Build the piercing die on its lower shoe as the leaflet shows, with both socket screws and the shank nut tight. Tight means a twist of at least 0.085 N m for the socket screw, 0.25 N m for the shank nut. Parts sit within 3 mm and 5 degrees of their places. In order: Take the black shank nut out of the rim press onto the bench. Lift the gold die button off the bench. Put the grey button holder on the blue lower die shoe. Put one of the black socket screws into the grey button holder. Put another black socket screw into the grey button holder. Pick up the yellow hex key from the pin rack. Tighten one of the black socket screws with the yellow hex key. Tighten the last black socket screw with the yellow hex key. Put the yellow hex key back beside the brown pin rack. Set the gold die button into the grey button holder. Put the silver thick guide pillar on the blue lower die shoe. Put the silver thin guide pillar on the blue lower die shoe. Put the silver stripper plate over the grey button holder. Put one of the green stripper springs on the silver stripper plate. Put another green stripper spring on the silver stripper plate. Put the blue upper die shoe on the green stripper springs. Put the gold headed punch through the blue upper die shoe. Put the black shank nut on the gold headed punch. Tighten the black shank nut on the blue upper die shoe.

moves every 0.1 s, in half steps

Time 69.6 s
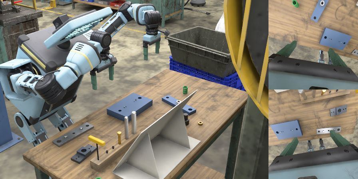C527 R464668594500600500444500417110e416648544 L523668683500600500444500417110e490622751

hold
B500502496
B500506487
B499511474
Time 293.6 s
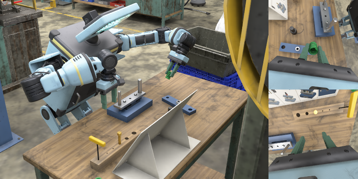C527 R472681567500600501443501418060e400647544 L547691667453581465442501581029e546662757

R481504430497538501500
R483504430498538499500 L498500499
R485502431500536500500e472504499 L491500494503498497500
R485502431500536500500 L482502486505496493500
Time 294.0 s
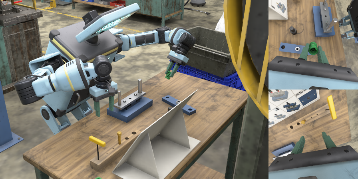C527 R468682553500600500424500435060e394649544 L547691667453581465441500581029e546662757

R485500431498536499500 L469502475508494490500
R483500430498536499503 L458502466511492489500
R484502433500536500500 L452504463512492487500e508478471
R485502431500536500496 L454504464512492487500
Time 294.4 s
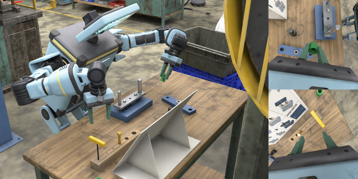C527 R464682536500600500408500462063e391650544 L538691660462588470437500577029e547659752

R487502432500536500500 L455502467512492487500
R490504435498536499495 L455502467512490487500
R493508437497536501500 L454502464512490486500
R495510438497536501500e511494500 L454502464512492486500
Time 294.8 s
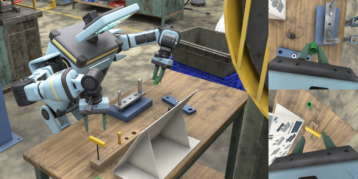C527 R461683521500600500401500489058e391651543 L527692652474593476431499572029e548654741

R499514439500536500500 L453504468512492487500
R503518439500536500500 L452506474512490487500
R507522440498536499500 L448508485514490486500
R511520442498536499503 L446508495515492485500
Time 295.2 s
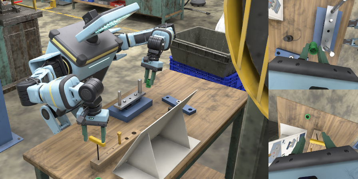C527 R462687507500600500402500517058e396651543 L517693647485598484426500567029e548648729

R510524448498536499500 L446512510514492486500e489466459
R512532455498536499500 L447514519516492487500
R510552465498532499495 L448516526515492489500
R509570473498528499500 L454518529515494489500
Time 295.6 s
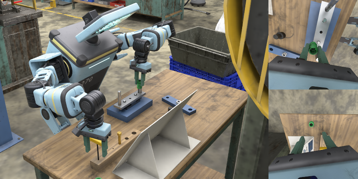C527 R464695497500600500410500543057e403654543 L505697650497600495422501563029e546641720

R506574485500522500500 L470528520509496493500
R504564495500516500500 L485534509503498497500
R504548500500512500500 L496530505
R502530501498508499500 L499522502
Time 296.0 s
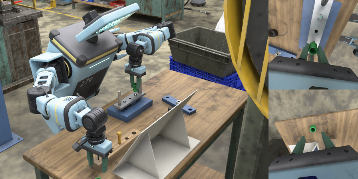C527 R465709495500600500416500555056e404659542 L500703653500600499421501561029e546642716

R500516500
L500502500
hold
hold
hold
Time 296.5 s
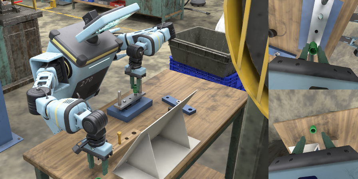C527 R465711495500600499417500556056e404660542 L500705653500600499421501561029e546643716

hold
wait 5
R500504500 L500502500
R500510500500500500497 L499502502
R499520497500500500507e503500499 L499504502
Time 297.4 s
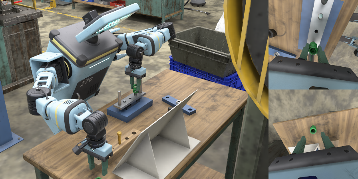C527 R465713495500600499417500556053e404661542 L500705654500600499421501561029e546643716

R499526497500500500497 L499506502
R499528497 L500506500
R497528497500500500497 L500506500
R497526497 L502506501
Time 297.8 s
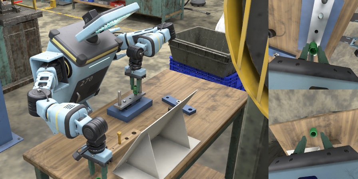C527 R465718494500600499417500556049e404662542 L500706654500600499421500561029e546644716

R498526499 L502506501
R500528500 L500506500
R500526500500500500497 L500506500
R500524500500500500507 L500506500
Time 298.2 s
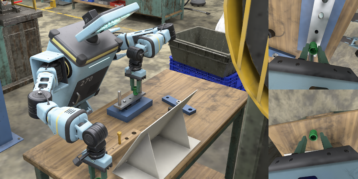C527 R464724494500600500417500556046e404664542 L500708654500600499421501561029e546645716

R500520500 L500504500
R500514500 L500504500
R500508500 L500504500
R500504500
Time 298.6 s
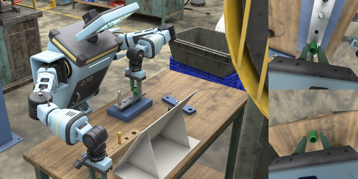C527 R464727494500600499417500556046e404666542 L500709654500600499421501561029e546645715

L500502500
hold
hold
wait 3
R500500500500500500460 L500500500500500500517
